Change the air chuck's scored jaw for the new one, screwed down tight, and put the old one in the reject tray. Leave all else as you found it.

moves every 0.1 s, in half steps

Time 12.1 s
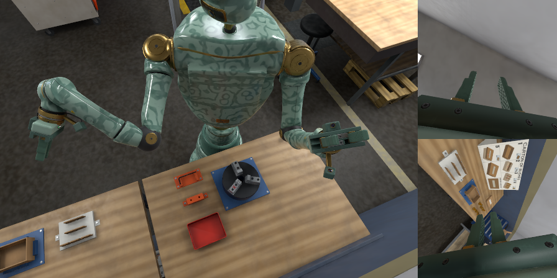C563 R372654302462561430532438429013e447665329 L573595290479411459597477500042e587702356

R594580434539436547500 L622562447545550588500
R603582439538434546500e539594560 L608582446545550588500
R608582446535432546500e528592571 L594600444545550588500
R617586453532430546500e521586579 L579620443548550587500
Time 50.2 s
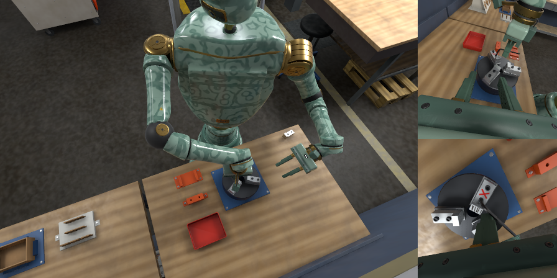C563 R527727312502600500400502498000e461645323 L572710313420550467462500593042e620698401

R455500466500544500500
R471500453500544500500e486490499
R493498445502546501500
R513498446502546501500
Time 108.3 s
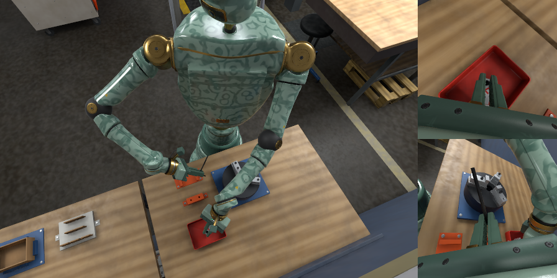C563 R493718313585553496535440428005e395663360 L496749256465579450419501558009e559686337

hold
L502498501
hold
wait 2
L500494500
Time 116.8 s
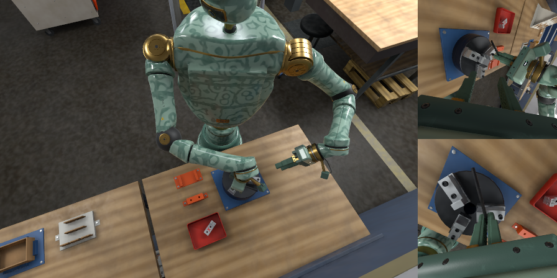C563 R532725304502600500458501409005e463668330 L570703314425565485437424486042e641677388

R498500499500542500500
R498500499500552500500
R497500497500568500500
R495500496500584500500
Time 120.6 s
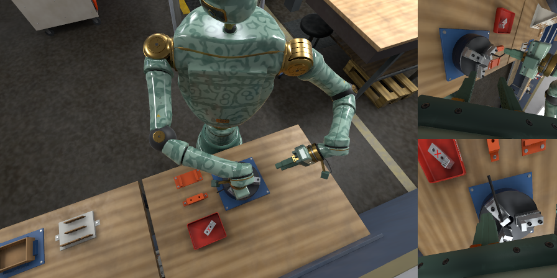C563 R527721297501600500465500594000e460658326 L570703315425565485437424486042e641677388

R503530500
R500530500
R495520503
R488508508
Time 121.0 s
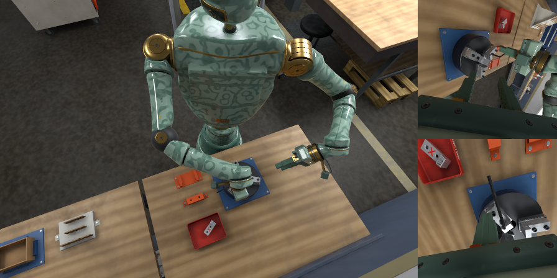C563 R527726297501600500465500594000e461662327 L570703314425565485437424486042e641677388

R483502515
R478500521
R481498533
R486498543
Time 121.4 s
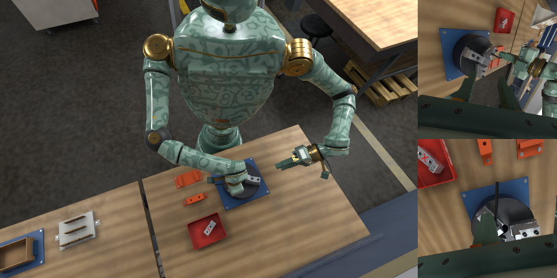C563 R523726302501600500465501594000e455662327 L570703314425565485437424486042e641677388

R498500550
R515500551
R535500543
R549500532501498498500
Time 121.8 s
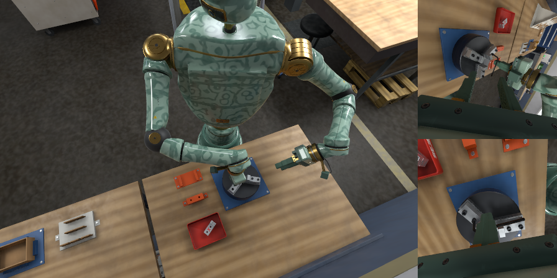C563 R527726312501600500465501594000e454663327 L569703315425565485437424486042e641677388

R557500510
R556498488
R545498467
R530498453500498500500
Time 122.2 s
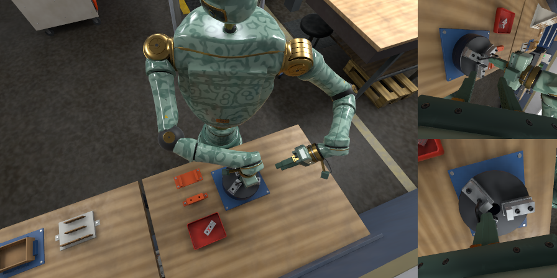C563 R538727308502600501464500593000e466663328 L570703315425565485437424486042e641677388

R507500447
R487500446
R466500452
R452498467
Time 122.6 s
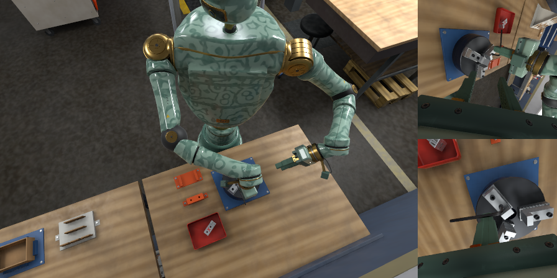C563 R534727298502600501463500593000e469662328 L570703314425565485437424486042e641677388

R443498490
R443500510
R452500531
R467500548
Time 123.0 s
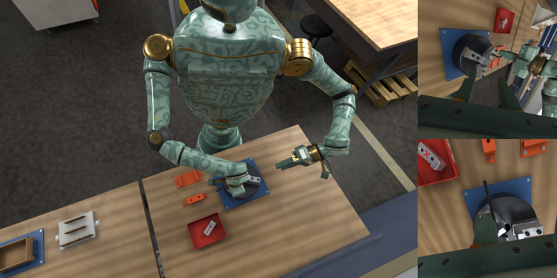C563 R524727301502600500463501593000e456663327 L570703314425565485437424486042e641677388

R490500557
R510500557502498501500
R531500548
R546500535
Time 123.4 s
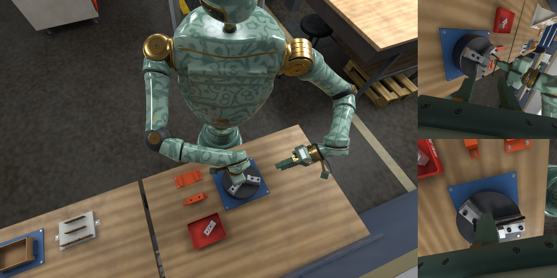C563 R527727312502600500463500593000e454663328 L569703315425565485437424486042e641677388

R556500514
R557500492
R547498471
R532498454
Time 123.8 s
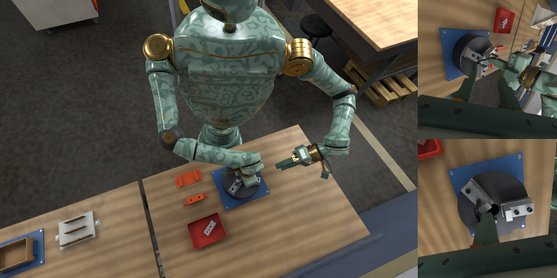C563 R538727309501600501463499593000e466663328 L570703315425565485437424486042e641677388

R511500445498498499500
R491500444
R468498454
R452498467
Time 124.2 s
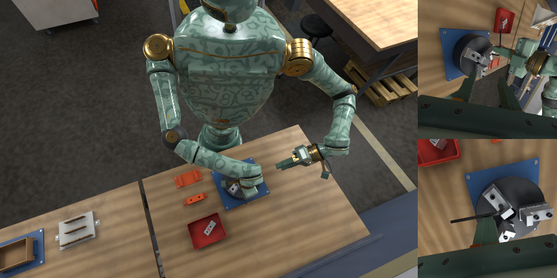C563 R535727298502600501462500592000e469662328 L570703314425565485437424486042e641677388

R443500488
R443500508
R451500530
R465500546
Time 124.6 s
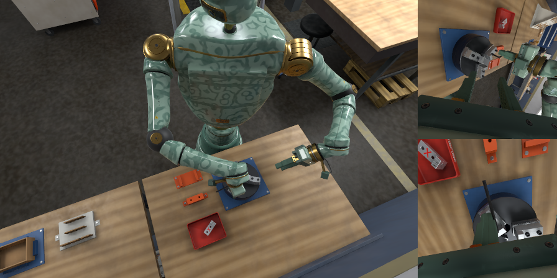C563 R524727301502600500462501592000e456663327 L570703314425565485437424486042e641677388

R487500554
R508500557502498501500
R530500549
R545500536
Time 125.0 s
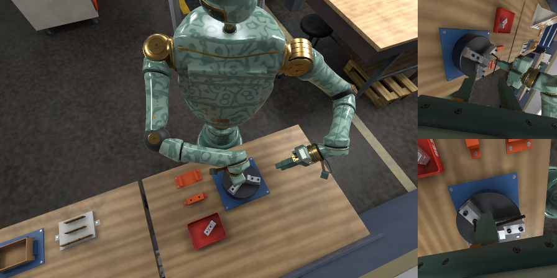C563 R527727312502600500461501592000e454664328 L569703315425565485437424486042e641677388

R554500515
R558500495
R550498473
R535498456
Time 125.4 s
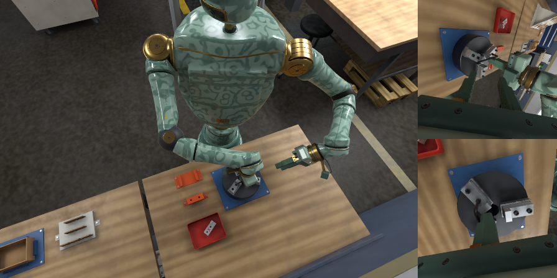C563 R538727309501600501461500592000e466663328 L570703315425565485437424486042e641677388

R513500446
R491500444
R469500452498498499500
R455498464
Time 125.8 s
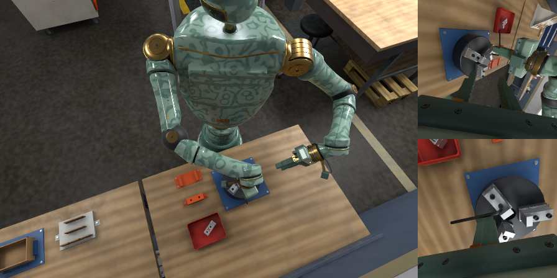C563 R535727298501600501460500592000e469663329 L570703314425565485437424486042e641677388

R446498485
R442500505
R449500528
R464500545
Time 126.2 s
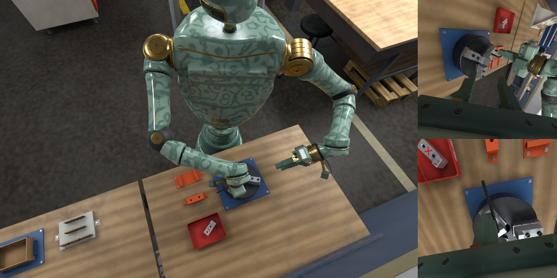C563 R524727301502600500460501592000e457663328 L570703314425565485437424486042e641677388

R485500554
R505500558
R525500551
R541500538
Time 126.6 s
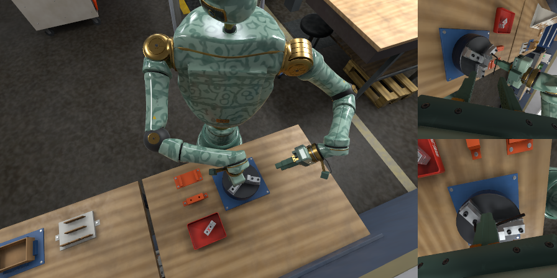C563 R526727312502600500460501592000e453664328 L569703315425565485437424486042e641677388

R546500522502498501500
R546500506
R539498496
R529498490
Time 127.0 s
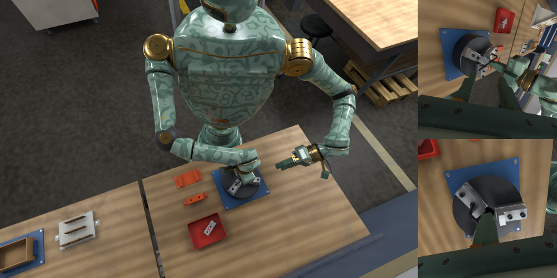C563 R535727313501600501460500591000e463664328 L570703314425565485437424486042e641677388

R518498491
R509496495
R501482498
R494470501
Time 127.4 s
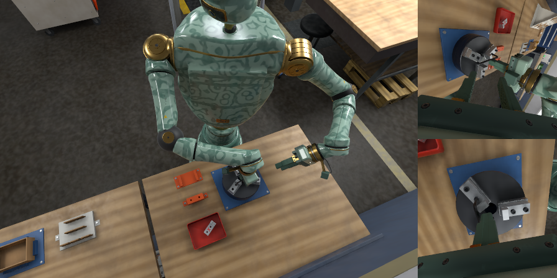C563 R537725312501600501459500591000e466663328 L570703314425565485437424486042e641677388

R488468493497500507500
R484474479493500515522
R486486473492500517500
R488498477493500515500
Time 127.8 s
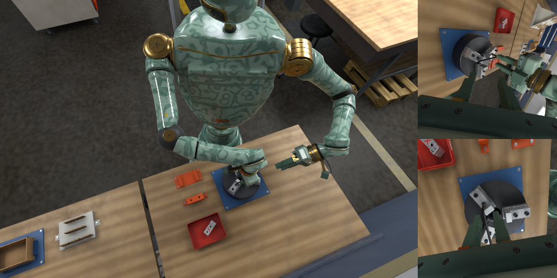C563 R534721307492600496459500591022e467658326 L570703314425565485437424486042e641677388

R491502485497500510500
hold
hold
R499498502
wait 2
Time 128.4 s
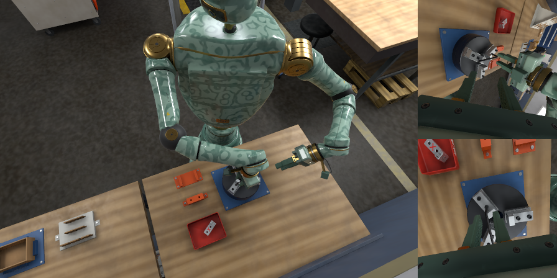C563 R533721306489599495459500591022e469657326 L570703314425565485437424486042e641677388

hold
R500508500500502500500
R500516500502504501500
R500522500502504501500
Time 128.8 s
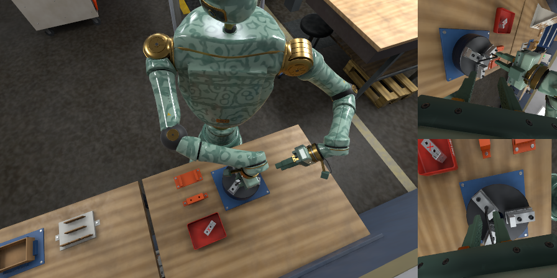C563 R533723306488599496461499592022e470658327 L570703314425565485437424486042e641677388

R500524500500504500500
R500518500
R499508502
hold
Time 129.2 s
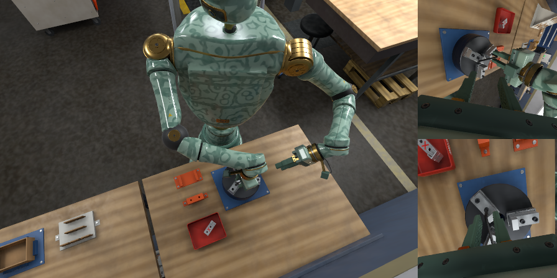C563 R533726306488599496462499593022e470660328 L570703314425565485437424486042e641677388

R500500500
hold
R500500500500500500478
hold
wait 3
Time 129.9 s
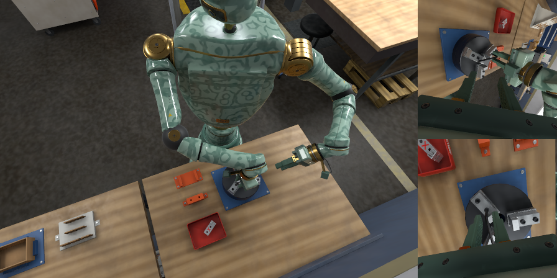C563 R533727306488599496462499593005e470660328 L570703314425565485437424486042e641677388

hold
hold
hold
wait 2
R500498500501520493500
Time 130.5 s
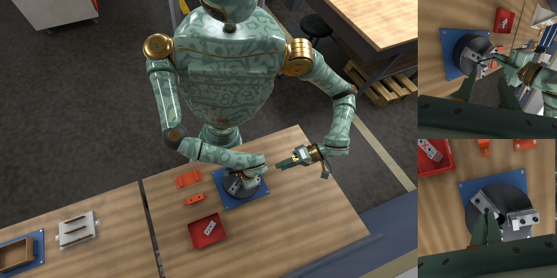C563 R533727306488599496464499593005e470660328 L570703315425565485437424486042e641677388

R498498499501544486500
R498498496501574480500
R497498495499598482500
R497498495499606489500
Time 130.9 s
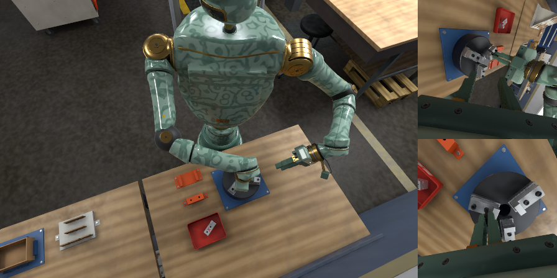C563 R533726305501600500523500597005e464660327 L570703314425565485437424486042e641677388

R497498495500602497500
R495500496500590500500
R495500496500578500500
R496498499500570500500
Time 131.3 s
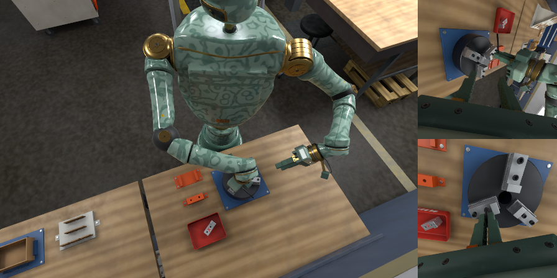C563 R532726303502600500577499564005e463659326 L570703315425565485437424486042e641677388

R496498499500564500500
R496498499500550500500
R497498500500534500500
R497498500500520500500
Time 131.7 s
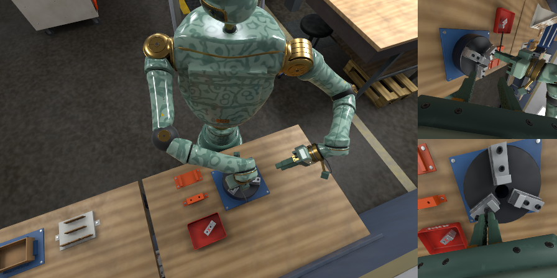C563 R531726303501600500593499538005e462657326 L570703314425565485437424486042e641677388

hold
hold
R499498502501508498500
R499498502501516498500
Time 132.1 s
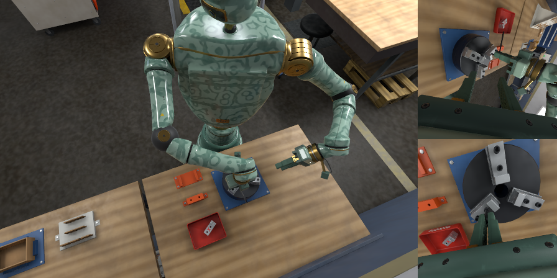C563 R531726303502600500594498534005e462657326 L570703314425565485437424486042e641677388

R497498500500526500500
R497498500502532501500
R497498500503530500500
R497498500501522498500
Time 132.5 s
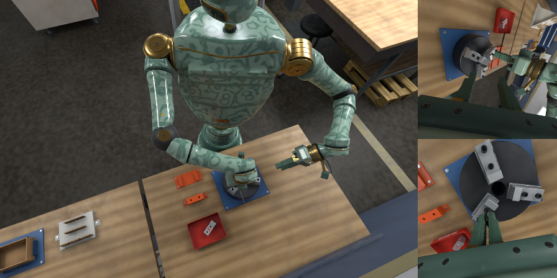C563 R531726303501600501599499516007e462656325 L570703314425565485437424486042e641677388

hold
R497500500500506500500
hold
hold
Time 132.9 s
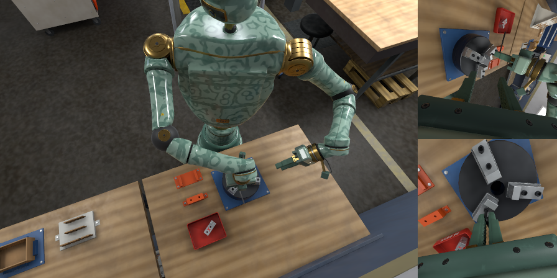C563 R531726303501600500599499513007e462656325 L570703315425565485437424486042e641677388

R497498500500494500500
R500498500500486500500
R500498500500476500500
R502498501500470497500
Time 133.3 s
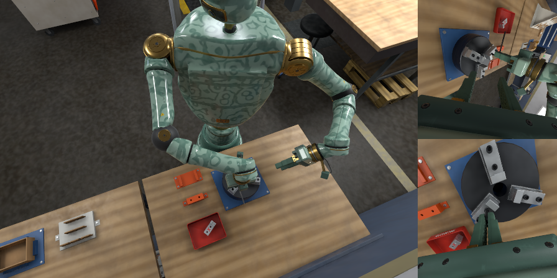C563 R531726303501600500596499527005e463657325 L570703315425565485437424486042e641677388

R502498501500472497500
R502498501500478500500
R500496500
R500494500500496500500
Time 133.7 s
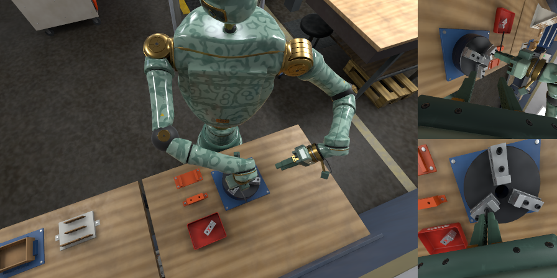C563 R531726303502600500592498539005e462657326 L570703314425565485437424486042e641677388

R500488500500496500500
R500480500500490500500
R498468499500470500500
R497462495500448500500
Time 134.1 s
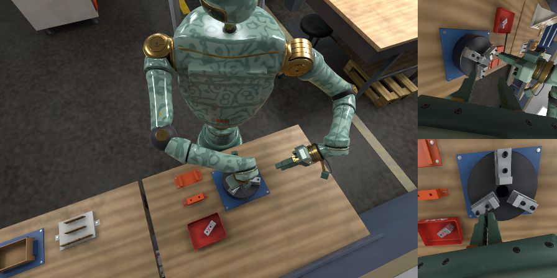C563 R531721303502600500584498554005e462655325 L570703314425565485437424486042e641677388

R489472488500432500500
R485486483500426500500
R487506484499436502500
R490522490499454502500
